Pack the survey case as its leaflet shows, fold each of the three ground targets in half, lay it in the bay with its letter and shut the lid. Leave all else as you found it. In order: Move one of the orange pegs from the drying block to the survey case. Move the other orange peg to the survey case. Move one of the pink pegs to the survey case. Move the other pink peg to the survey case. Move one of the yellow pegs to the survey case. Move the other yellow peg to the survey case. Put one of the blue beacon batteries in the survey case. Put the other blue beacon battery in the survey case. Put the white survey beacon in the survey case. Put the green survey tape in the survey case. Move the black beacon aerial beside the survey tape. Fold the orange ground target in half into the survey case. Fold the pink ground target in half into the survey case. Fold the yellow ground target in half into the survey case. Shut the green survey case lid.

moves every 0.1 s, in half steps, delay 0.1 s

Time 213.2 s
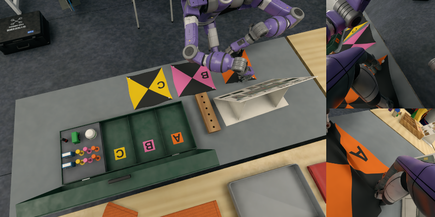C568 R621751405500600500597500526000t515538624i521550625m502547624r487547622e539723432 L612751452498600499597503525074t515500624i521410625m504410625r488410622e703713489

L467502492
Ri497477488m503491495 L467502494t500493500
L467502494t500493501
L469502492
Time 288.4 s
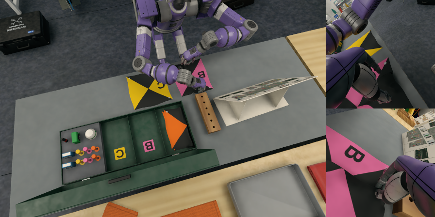C568 R547751386501600500598499518000t516542622i521556624m504558624r487554622e463724414 L534743431497600499597503522064t515499626i516405627m503434618r488448608e625712465

Lm501465508r500453515
Lm501483500r501479499
Lr501489498
Lt500501500
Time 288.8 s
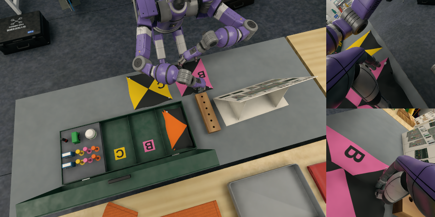C568 R547751386501600500598499518000t516542622i521556624m504558624r487554622e463724414 L534743431497600499597503522096t515511623i520399626m504397626r488400623e625712465

hold
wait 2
Li501497499m500501500r500501500
Lt500494502i501503500m500506500r500506500
L498502500t500489501i500509500m500512500r500512500
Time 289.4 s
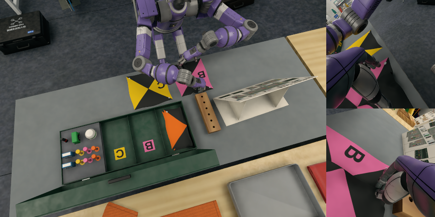C568 R547751386501600500598499518000t516542622i521556624m504558624r487554622e463724414 L534743431497600499597503522096t515512623i521399626m504395625r488394622e625712465

Lt500489501i500507499m500512500r500511500
L496502497t500489500i500505498m500512500r500511500
L496502497500500502500t500490500i500506499m500505500r500510500
Lt500496500i500504500m500505500r500504500
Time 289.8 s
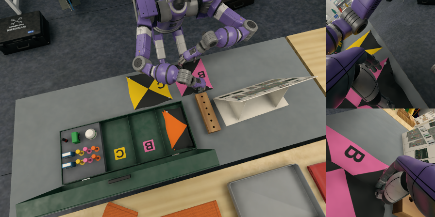C568 R547751386501600500598499518000t516542622i521556624m504558624r487554622e463724414 L534743431497600499597503522073t515498625i521409625m504410625r488409622e625712464

L498502500t500496500i500504500m500504500r500504500
Lt500496500i500502500m500502500
Lt501484499i500509500m500504500
Lt500500499i500501500m500501500
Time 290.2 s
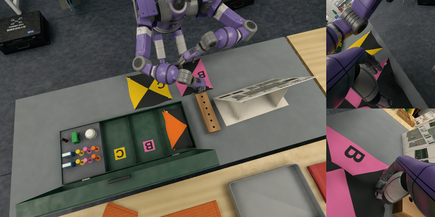C568 R547751386501600500598499518000t516542622i521556624m504558624r487554622e463724414 L533744431496600499597504522064t515493625i521414625m504414625r488414622e625712465

Lt500503500
hold
hold
hold
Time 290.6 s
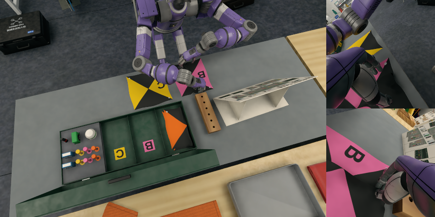C568 R547751386501600500598499518000t516542622i521556624m504558624r487554622e463724414 L533744431496600499597504522062t515491624i521415625m504415625r488414622e625712465

L500504500
L500506500
L500510500
L500514500
L500514502
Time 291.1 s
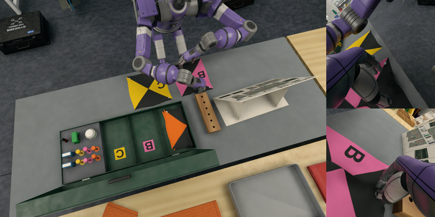C568 R547751386501600500598499518000t516542622i521556624m504558624r487554622e463724414 L533745431496600499597504522062t515492625i521415625m504415625r488414622e625713465

L502514502
L502514500
L500514498
L498514498
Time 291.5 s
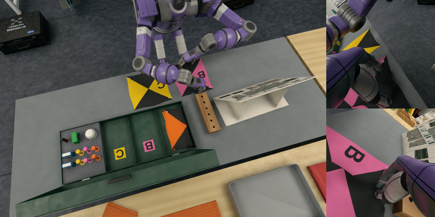C568 R547751386501600500598499518000t516542622i521556624m504558624r487554622e463724414 L534748431496600499597504522062t515492625i521415625m504415625r488414622e625715466

L500512500
L500510500
L500508500
hold
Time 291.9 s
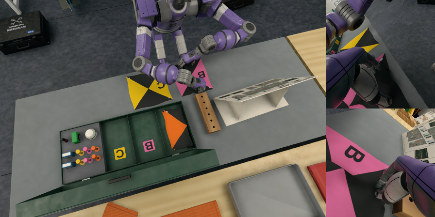C568 R547751386501600500598499518000t516542622i521556624m504558624r487554622e463724414 L533750431496600499597504522062t515492624i521415625m504415625r488414622e625716466

hold
hold
L496504497t500494500i500506500m500506500r500505500
L492504497t500489500i500511500m500511500r500511500
L490504497t500488500i500512500m500512500r500512500
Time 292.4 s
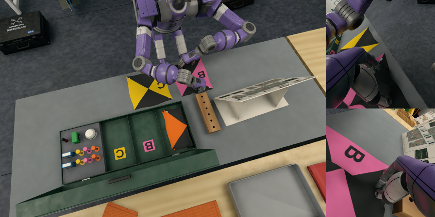C568 R547751386501600500598499518000t516542622i521556624m504558624r487554622e463724414 L533750431497600499597504522059t515493624i521418625m504418625r488417622e624716465

L490504499t499500500i500512500m500512500r500512500
L488504498t500496500i500501500m500500499r500505500
L488504498t500490499i500501499m500499499r500503500
L490504499t501482499i500503499m500500499r500502500
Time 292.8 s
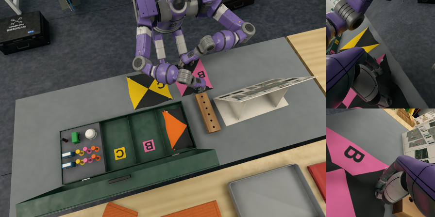C568 R547751386501600500598499518000t516542622i521556624m504558624r487554622e463724414 L531750430497600499597503522051t515494625i521429625m504428625r488430622e623716463

L492502499
Lt501485499i500504500m500503500r500502500
Lt501489498i500505499m500504500r500504500
L498502500t500491498i500505499m500505500r500505500
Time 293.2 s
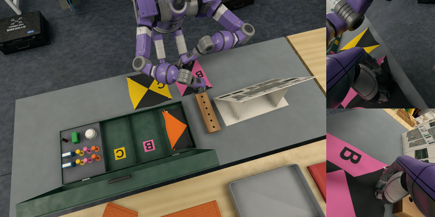C568 R547751386501600500598499518000t516542622i521556624m504558624r487554622e463724414 L530751430497600499597504522034t516480624i521433625m504429624r488432622e622716463

Lt500494499i500505499m500505500r500505500
Lt500496500i500504500m500504500r500504500
Lt500496500i500503500m500503500r500503500
Lt500496500i500503500m500503500r500503500
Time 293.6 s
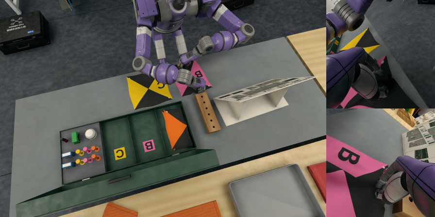C568 R547751386501600500598499518000t516542622i521556624m504558624r487554622e463724414 L530751430496600499597504522018t516471623i521439624m504436624r488438622e622717463

Lt500496500i500504500m500504500r500504500
hold
Lt500499500m500503500r500504499
Lt500501500r500504499
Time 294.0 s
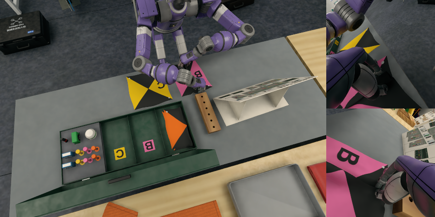C568 R547751386501600500598499518000t516542622i521556624m504558624r487554622e463724414 L530751430496600499597504522011t516467623i521443624m504439624r488442622e622717463

Li500500501
Lt499502501
Lt499503501
Lm500501501r500501500
Lr500502500
Rt500505499i500496499m500499500 Lt500499500i500501500m500502500
Rt501511496i500492498m500497499 L500500500t501492499i500505499m500504499
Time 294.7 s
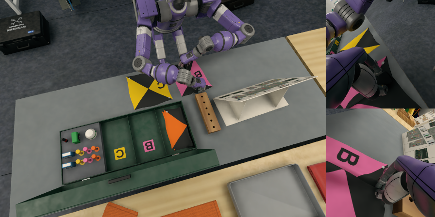C568 R547751386501600500598499518000t516542622i521556624m504558624r487554622e463724414 L530751430496600499597504522012t515469623i521443625m504442625r488447621e622717463

Rt501514494i500491496m500496498 Lt501485496i500509497m500506498
Rt501515494i499490496r500499500 Lt502482494i500511496m500506498r500501500
Ri499490496m500497499 Lt501486495i499509497m500505499r500503500
R500498500 L500498500t501486495i499510497m500504499
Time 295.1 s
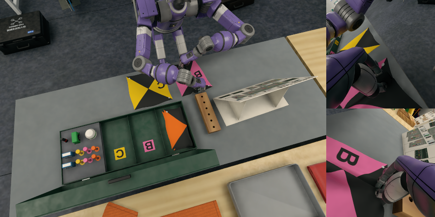C568 R547751386501600500598499518000t516544622i521557624m504556623r487554622e463724414 L530751430496600499597504522000t516462622i521447624m504447624r488448621e622717463

Ri499489496 Lm500505498r500503500
L500498500t501484494i499511496
Ri499488496r500499500 L500498500i499512495m501505498r500502500
Rt502514494 L500496500t501483494
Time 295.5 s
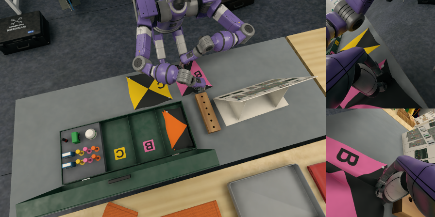C568 R547751386501600500598499518000t515544622i521557625m504555624r487553622e463724414 L530750430496600499597504522000t516462623i520448625m504449624r488451621e622716463

hold
Rm500498499 Lm500505498r500501500
Rt502515494 Li499513495
Lt501483493
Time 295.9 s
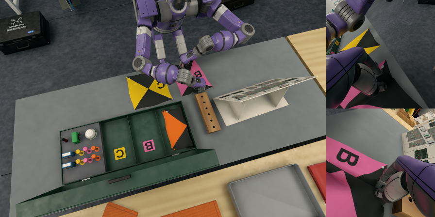C568 R547751386501600500598499518000t515544622i521556625m504555623r487553622e463724414 L530750430496600499597504522000t516462623i520447625m504449624r488453621e622716463

Lt502482493m500505498
Ri500488495m500497499r500499500 Lt502482493
Rt502515493 Li501514495m501505498
Lt502481493m501505498
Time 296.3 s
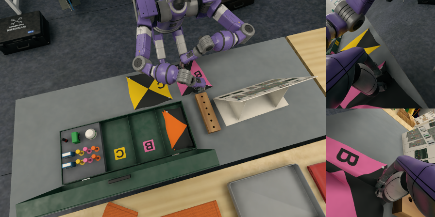C568 R547751386501600500598499518000t516544623i522556625m504554623r487552622e463724414 L530750430496600499597504522000t516462623i520448625m504450624r488453621e622716463

hold
Lm500506498
Lt501480492i497513494
R500498500 L502500500
R502496500 L502498502i496514494
R502492500 L502494502
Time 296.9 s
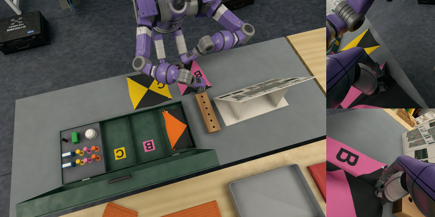C568 R547750386501600500598499518000t516544622i522556625m504554623r487552622e463724414 L530750430496600499597504522000t516462624i523449626m504451625r488453621e623716463

R500488502 L504492503
R500484502 L503490505m501506497
R500482500 L505488505500498500500
R500478500500498500500 L508484503500498498500
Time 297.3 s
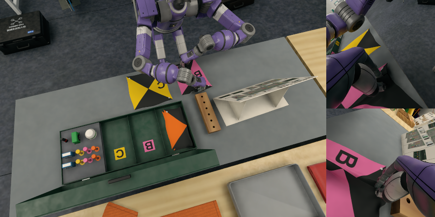C568 R547748387501600500598499518000t516544622i522556625m504554623r487552622e463722413 L531748431496600499597504522000t513462624i517448626m504451625r488453621e623715463

R500476500500496500500 L510484503500498498500e506480503
R500476500500496500500 L510484503501498496500
R500476500500494500500 L510484503
R498476500500494500500 L508484503501498496500
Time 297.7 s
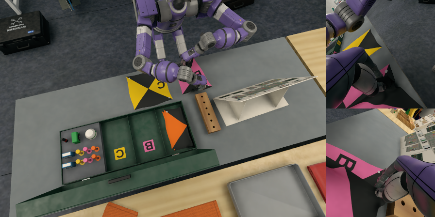C568 R547743387501600500598499521000t516544622i522556625m504554623r487552622e464719412 L533745432498600499597502524000t513462624i517448626m504451625r488453621e624712464

R498478500500494502500 L508486503500496498500
R498482500500494502500 L506488503500496498500
R500488500 L506492503502498498500
R498494500500498500500 L504494501
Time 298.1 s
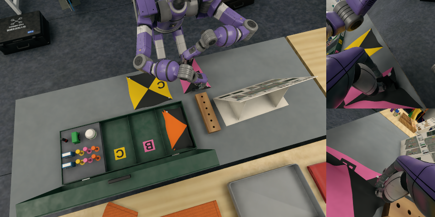C568 R547739387500600500597500525000t516544622i522556625m504554623r487552622e466717412 L534742432500600499597501526000t513462624i517448626m504451625r488453621e625710464

hold
hold
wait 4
R500498500
R500494500 L500494500
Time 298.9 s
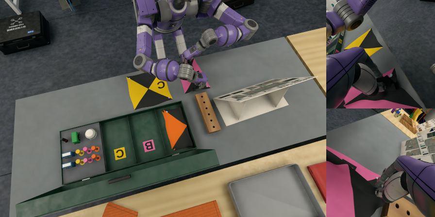C568 R547738387500600500597500526000t516544622i522556625m504554623r487552622e465717412 L535741432500600500597500526000t513462624i517448626m504451625r488453621e625710464

R502486500 L500488500
R502478500 L500480500
R502470500 L500472500
R500460500 L500464500
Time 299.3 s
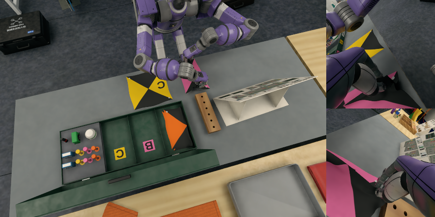C568 R547734387500600500597500526000t516544622i522556625m504554623r487552622e466715411 L535737432500600500597500526000t513462624i517448626m504451625r488453621e625708463

R500454500 L500458500
R500452500 L498454500
R500456500 L498456500
R500456500 L500456500
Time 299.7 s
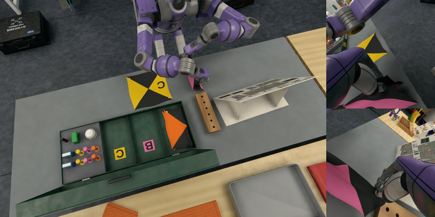C568 R547724387500600500597500526000t516544622i522556625m504554623r487552622e468709410 L534728432500600500597500526000t513462624i517448626m504451625r488453621e624703462

R502454500 L500456500
R502454500 L500454500
R502452500 L500454500e495468493
R500456500e507466497 L500454500
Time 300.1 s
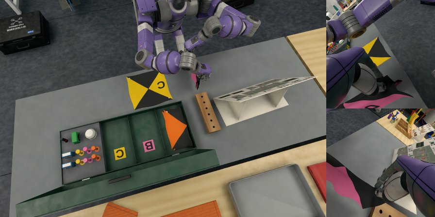C568 R547715387500600500597500526000t516544622i522556625m504554623r487552622e471704409 L535719432500600500597500526000t513462624i517448626m504451625r488453621e623698460

R498454498 L500454500
R498458498 L500460500
R500468498 L500468500
R500476498 L500476500
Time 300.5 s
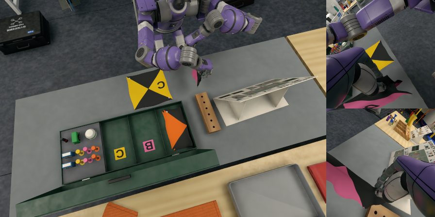C568 R547706387500600500597500526000t516544622i522556625m504554623r487552622e472698409 L535710432500600500597500526000t513462624i517448626m504451625r488453621e622693459

R500482500 L500484500
R500492500
hold
hold
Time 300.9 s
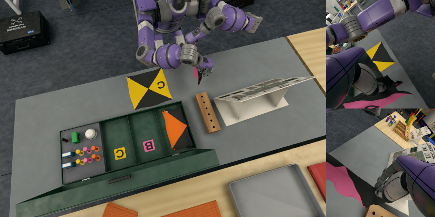C568 R547704387500600500597500526000t516544622i522556625m504554623r487552622e473696409 L535708432500600500597500526000t513462624i517448626m504451625r488453621e621692459

hold
hold
hold
hold
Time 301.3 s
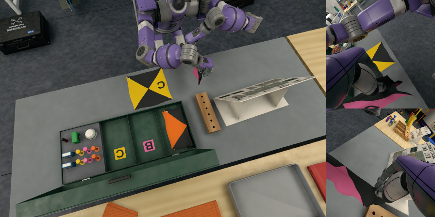C568 R547704386500600500597500526000t516544622i522556625m504554623r487552622e473696409 L535708432500600500597500526000t513462624i517448626m504451625r488453621e621692459

hold
B501499500
B503496500
B505493500
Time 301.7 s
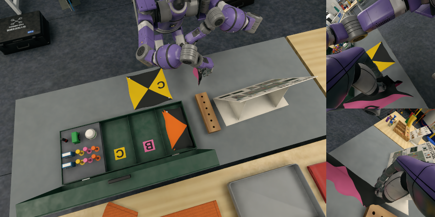C568 R547704386500600500597500526000t516544622i522556625m504554623r487552622e473696409 L534708432500600500597500526000t513462624i517448626m504451625r488453621e621692459

R498500498 L498500500 B507489500
B509486500
B510483500
B512480500
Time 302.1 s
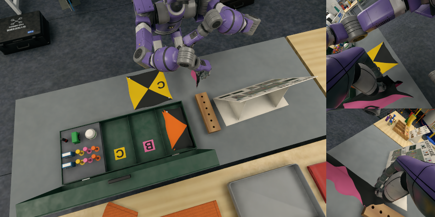C568 R543704382500600500597500526000t516544622i522556625m504554623r487552622e469696405 L530708428500600500597500526000t513462624i517448626m504451625r488453621e618692455

B515477500
B517474500
B519471500
B520469500
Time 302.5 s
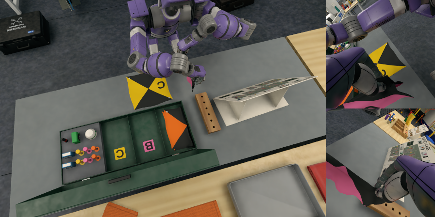C568 R535704373500600500597500526000t516544622i522556625m504554623r487552622e462696397 L522708419500600500597500526000t513462624i517448626m504451625r488453621e610692447

B521467501
B522465501
B523463500
B525461500
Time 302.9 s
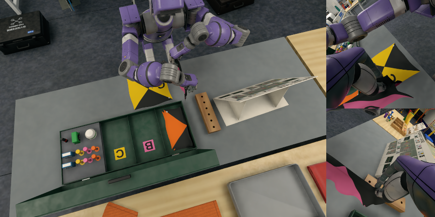C568 R522704360500600500597500526000t516544622i522556625m504554623r487552622e448696382 L510708405500600500597500526000t513462624i517448626m504451625r488453621e596692432

B526461500
B526460500
B526459500
B526459500
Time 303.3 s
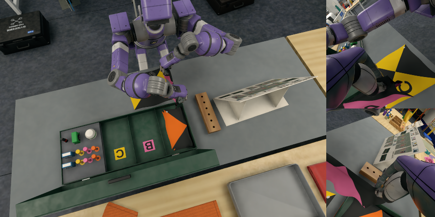C568 R508704345500600500597500526000t516544622i522556625m504554623r487552622e434696367 L496708390500600500597500526000t513462624i517448626m504451625r488453621e583692417

B526460500
B526460500
B526460501
B525461500
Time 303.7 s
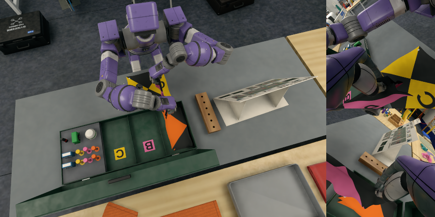C568 R497704332500600500597500526000t516544622i522556625m504554623r487552622e424696356 L484708377500600500597500526000t513462624i517448626m504451625r488453621e572692406

B524462500
B523464500
B522466501
B520468500
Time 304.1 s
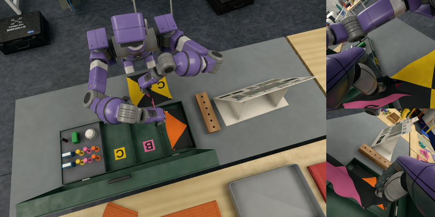C568 R483704316500600500597500526000t516544622i522556625m504554623r487552622e409696339 L470708362500600500597500526000t513462624i517448626m504451625r488453621e557692389

B519470500
B518473500
B516475500
B514478500
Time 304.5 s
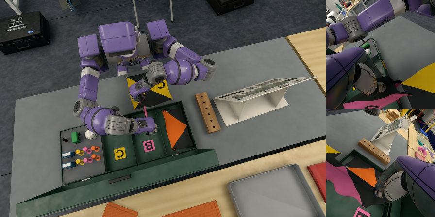C568 R473704306500600500597500526000t516544622i522556625m504554623r487552622e399696329 L461708352500600500597500526000t513462624i517448626m504451625r488453621e547692379

B512480500
B510484500
B508488500
B506491500
